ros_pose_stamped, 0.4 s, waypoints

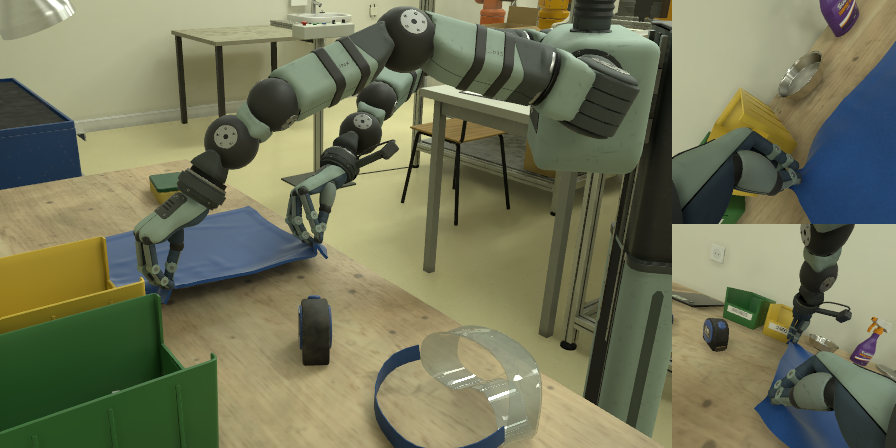R 464 345 959, -16 52 -84, 79 58 21, 0, tips 11 38 105, 18 39 104, 3 46 108, -10 50 101. L 640 513 956, 3 3 -100, -73 -69 -4, 0, tips 13 -32 105, 19 -44 106, 2 -41 105, -10 -38 102. Camera 276 1267 1363, 16 -91 -38, -98 -18 1
right_pose: {position: {x: 0.4643, y: 0.3448, z: 0.9595}, orientation: {x: -0.405, y: -0.868, z: -0.212, w: 0.192}}
right_gripper: {position: 0.0000}
right_thumb: {thumb_x: 0.0108, thumb_y: 0.0379, thumb_z: 0.1049}
right_index: {index_x: 0.0178, index_y: 0.0388, index_z: 0.1044}
right_middle: {middle_x: 0.0027, middle_y: 0.0455, middle_z: 0.1080}
right_ring: {ring_x: -0.0099, ring_y: 0.0498, ring_z: 0.1009}
left_pose: {position: {x: 0.6397, y: 0.5133, z: 0.9556}, orientation: {x: -0.918, y: 0.396, z: -0.005, w: 0.021}}
left_gripper: {position: 0.0000}
left_thumb: {thumb_x: 0.0128, thumb_y: -0.0316, thumb_z: 0.1053}
left_index: {index_x: 0.0185, index_y: -0.0439, index_z: 0.1061}
left_middle: {middle_x: 0.0020, middle_y: -0.0413, middle_z: 0.1050}
left_ring: {ring_x: -0.0105, ring_y: -0.0378, ring_z: 0.1025}

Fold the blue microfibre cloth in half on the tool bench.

right_pose: {position: {x: 0.4619, y: 0.3470, z: 0.9643}, orientation: {x: -0.407, y: -0.867, z: -0.213, w: 0.192}}
right_thumb: {thumb_x: 0.0171, thumb_y: 0.0711, thumb_z: 0.0869}
right_index: {index_x: 0.0157, index_y: 0.0232, index_z: 0.0955}
right_middle: {middle_x: 0.0044, middle_y: 0.0306, middle_z: 0.1000}
right_ring: {ring_x: -0.0099, ring_y: 0.0483, ring_z: 0.1009}
left_pose: {position: {x: 0.6386, y: 0.5158, z: 0.9609}, orientation: {x: -0.917, y: 0.398, z: -0.005, w: 0.023}}
left_thumb: {thumb_x: 0.0172, thumb_y: -0.0653, thumb_z: 0.0874}
left_index: {index_x: 0.0153, index_y: -0.0232, index_z: 0.0961}
left_middle: {middle_x: 0.0040, middle_y: -0.0330, middle_z: 0.1006}
left_ring: {ring_x: -0.0104, ring_y: -0.0385, ring_z: 0.1024}
